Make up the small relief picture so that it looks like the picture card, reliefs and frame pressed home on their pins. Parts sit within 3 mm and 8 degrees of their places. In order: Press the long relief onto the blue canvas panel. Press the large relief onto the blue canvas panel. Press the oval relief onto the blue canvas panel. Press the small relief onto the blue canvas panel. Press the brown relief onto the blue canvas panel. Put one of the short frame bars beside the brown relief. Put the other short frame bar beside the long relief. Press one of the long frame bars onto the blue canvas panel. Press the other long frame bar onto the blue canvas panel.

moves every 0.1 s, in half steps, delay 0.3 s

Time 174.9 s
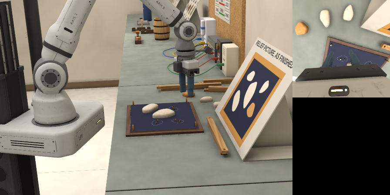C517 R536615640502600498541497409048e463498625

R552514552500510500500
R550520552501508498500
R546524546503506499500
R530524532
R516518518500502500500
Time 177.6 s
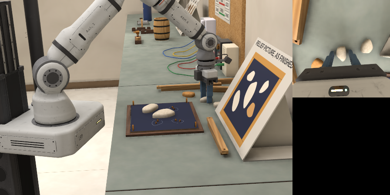C517 R555629660502600498529497404046e483516637

R500500500500500500497
hold
R500500500500500500497
hold
R500500500500500500497
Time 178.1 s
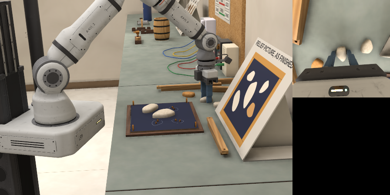C517 R555629660502600498529497404039e483516637

hold
R498498499500500500497
hold
R500500500501500498497
hold
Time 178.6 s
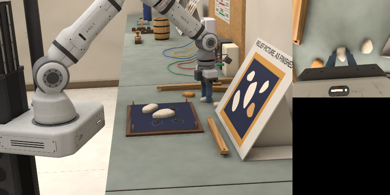C517 R555629660502600498529497404032e483516637

R500498500500500500500
hold
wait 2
R498488499500508500500
R496476498500516500500
R495462496500524500500
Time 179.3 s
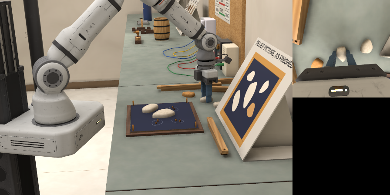C517 R555629660503600498529497404031e483516637

R494458493500530500500
R489468489500534500500
R484480487500536500500
R478486484500536500500
R475486481500536500500
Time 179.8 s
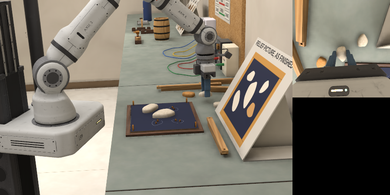C517 R554622659502600498513497401031e480512636

R471490477499536502500
R469492476499534502500
R467492475500534500500
R465492474500536500500
R465496474500536500500
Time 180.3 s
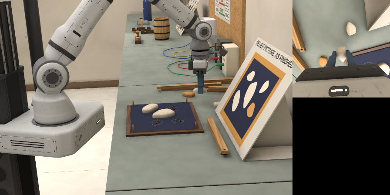C517 R548618653501600497480497402031e474507633

R467498475500534500500
R469498476500534500500
R471498477500536500500
R471500477499536502500
R472500475499536502500
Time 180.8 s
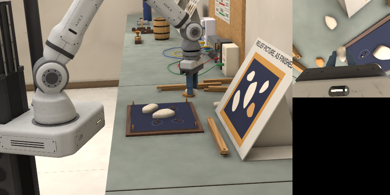C517 R539617646501600497449497414031e468502629

R473500476500536500500
R472502475500534500500
R471504477500534500500
R473504478500536500500
R473504478500536500500
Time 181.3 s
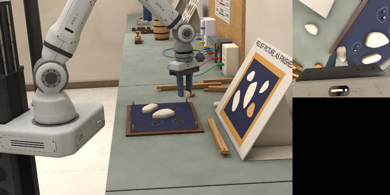C517 R530617639499600497421497438031e461498625

R473506478500534500500
R475514481500534500500
R479522482499532502500
R486522487499522502500
R492518492498512499500
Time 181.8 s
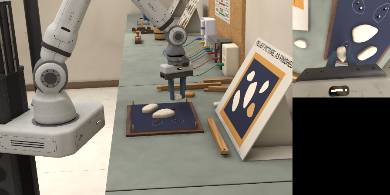C517 R522618633498600498406498467031e458496623

R496512498
R500504500500502500500
hold
R500498500
hold
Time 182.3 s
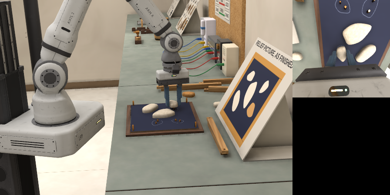C517 R519623631498600497402497481031e459496622

hold
R500500500
R500502500
R501504503
R501504503
R500502500
R501502498
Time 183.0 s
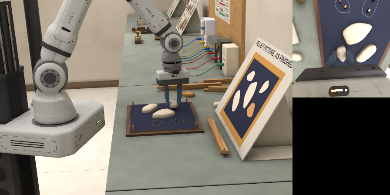C517 R519623631498600497402497481031e460497622

hold
R500502500
R500502500
R500502500
R500502500
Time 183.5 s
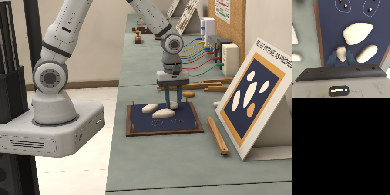C517 R519624631498600497402497481031e460497623

R500502500
R500502500
R500502500
R500502500
R500502500
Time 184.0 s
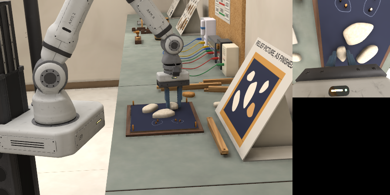C517 R519625631498600497402497481031e461497623

R500502500
hold
hold
hold
R499502502500500500492
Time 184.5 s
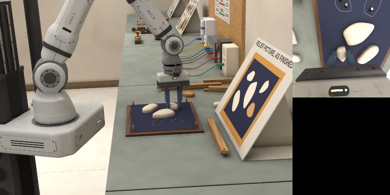C517 R519625631498600497402497481031e461497623

hold
R500502500
R500504500
hold
R500506500
hold
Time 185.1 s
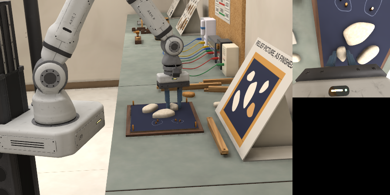C517 R519626631498600497402497481031e461497623

R500508500
R500510500
R500512500
hold
R500514500
R500516500
R500518500
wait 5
R499514502
R499510502
R499506502
R499504502
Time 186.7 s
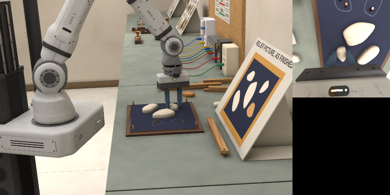C517 R519626631498600497402497481031e462498623

R500502500
R500500500
hold
hold
hold
hold
hold
hold
hold
R500498500
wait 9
R500500500500500500515
R500500500500500500509
hold
hold
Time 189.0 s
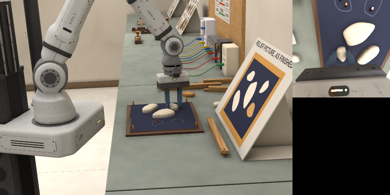C517 R519626631498600497402497481031e462498623

hold
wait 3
R500488500
R502474501
R511458505
R525454508498500499516
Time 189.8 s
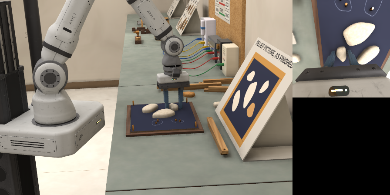C517 R519626631498600497402497481040e461497623

R539466515
R554480521496502500500
R562490522494502500500
R562494522494502498500
R561498519496502498500
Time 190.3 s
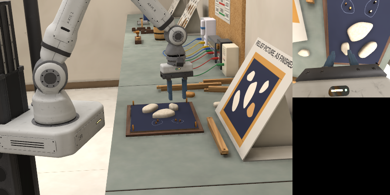C517 R524617633498600497402497481042e458496623

R563500516
R565502515498500499500
R564504512
R564506512498502499500
R565508510498502499500
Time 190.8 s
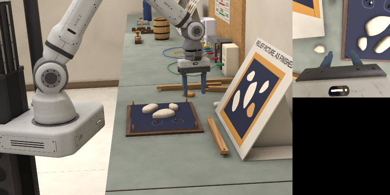C517 R542615639498600492401497483056e471504627

R561518504
R553526498
R535526495
R516520498
R504510500
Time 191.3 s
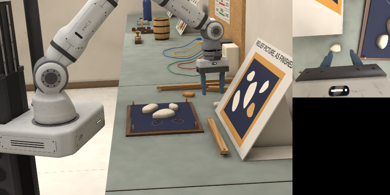C517 R558618641498600491401496484056e481512630

hold
hold
hold
R498504499
R500508500
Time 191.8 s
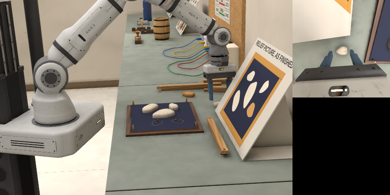C517 R563622641498600491401497484056e486517630

R500514500
R500518500
R498522499
R500520500
R500516500
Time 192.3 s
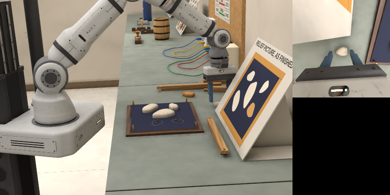C517 R563625641498600491401497484056e486517630

R500510500
hold
hold
R500498500500498500497
hold
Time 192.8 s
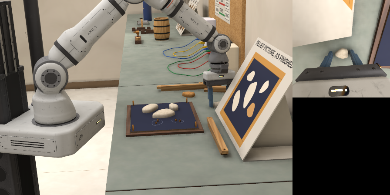C517 R563629640498600491401497484056e488519630

hold
hold
hold
R499500502500502500497
hold
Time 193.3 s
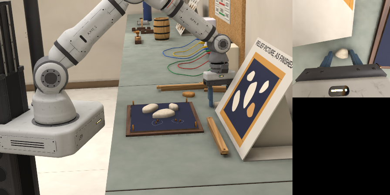C517 R563629640498600491401497483055e488519630

R498500499500500500497
hold
R500498500500500500497
hold
R500500500500500500497
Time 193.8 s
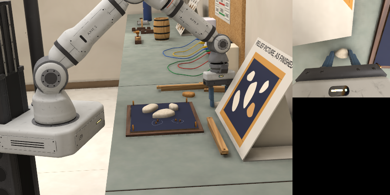C517 R562629640498600491401497484047e488519630

hold
R500500500500500500497
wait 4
R498488499
R492474499500498500500
R479462498500492500500
R465458496500486500500
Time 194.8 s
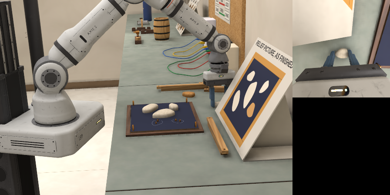C517 R563629641498600491401497484042e488519630

R452466495500480500500
R442478493500476500500
R436488492500472500500
R436490492500470500500
R444492489500468500500
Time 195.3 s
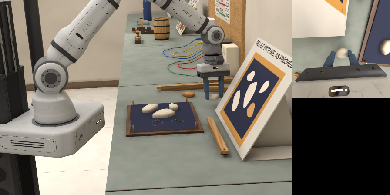C517 R554620639500600491404497472042e478509629

R455494483500466500500
R466498479499464502500
R473498476499464502500
R476500475500464500500
R479500474500466500500
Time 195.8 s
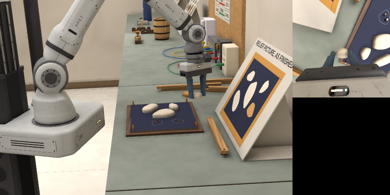C517 R540618636503600491417498445042e467501626

R480498474499466502500
R482498475500464500500
R482500475500464500500
R483500473500466500500
R485500474500466500500
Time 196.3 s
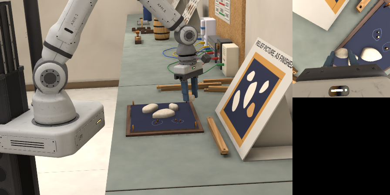C517 R535617629505600492439497421042e463498622

R485498474500464500500
R487498475498464499500
R489498476498466499500
R487500475499466502500
R487500475499464502500
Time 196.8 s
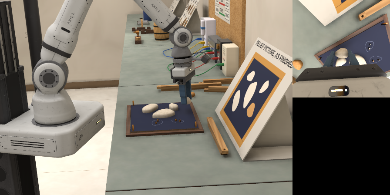C517 R531617623508600495469498405042e459496619

R490500476500464500500
R490498476500464500500
R490498478500464500500
R492500479500466500500
R493500480500466500500
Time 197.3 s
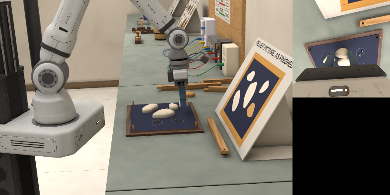C517 R529617617509600497498497400042e458495616

R492500477500464500500
R492500479500464500500
R492502479500466500500
R492504479500466500500
R492502479500464500500
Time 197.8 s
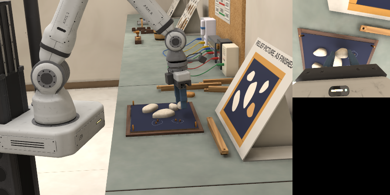C517 R527617611509600501534497406042e456495613

R493502480500464500500
R493502480498464499500
R492504479498466499500
R491504481500466500500
R491510481499464502500
